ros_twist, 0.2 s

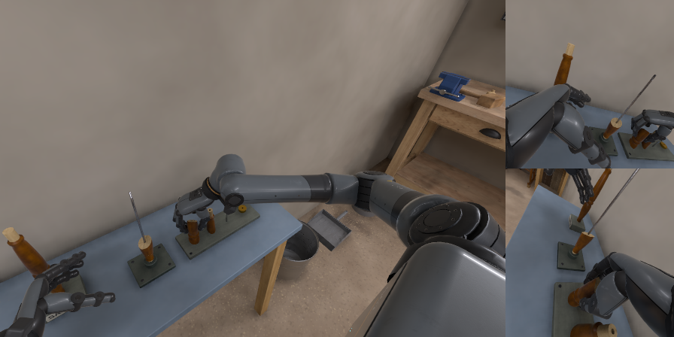R 569 -105 75, 0 1 -100, 63 78 0, 22, tips 16 25 123, 25 65 125, 6 63 124, -13 40 63. L 533 150 161, 11 -86 -51, -99 -13 0, 96, tips 17 13 122, 29 -106 123, 6 -107 125, -18 -107 121. Base. Camera 156 132 676, 51 -59 -63, -70 -71 9

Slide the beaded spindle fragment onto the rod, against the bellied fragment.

right_twist: {linear: {x: -0.003, y: 0.001, z: 0.053}, angular: {x: -0.04, y: 0.02, z: -0.15}}
right_gripper: {position: 0.007}
right_thumb: {thumb_x: 0.000, thumb_y: 0.000, thumb_z: 0.000}
right_index: {index_x: 0.000, index_y: 0.000, index_z: 0.000}
right_middle: {middle_x: 0.000, middle_y: 0.000, middle_z: 0.000}
right_ring: {ring_x: 0.000, ring_y: 0.000, ring_z: -0.007}
left_twist: {linear: {x: 0.000, y: 0.000, z: 0.000}, angular: {x: 0.00, y: 0.00, z: 0.00}}
left_gripper: {position: 0.096}
left_thumb: {thumb_x: 0.000, thumb_y: 0.000, thumb_z: 0.000}
left_index: {index_x: 0.000, index_y: 0.000, index_z: 0.000}
left_middle: {middle_x: 0.000, middle_y: 0.000, middle_z: 0.000}
left_ring: {ring_x: 0.000, ring_y: 0.000, ring_z: 0.000}
cmd_vel: {linear: {x: 0.000, y: 0.000}, angular: {z: 0.00}}
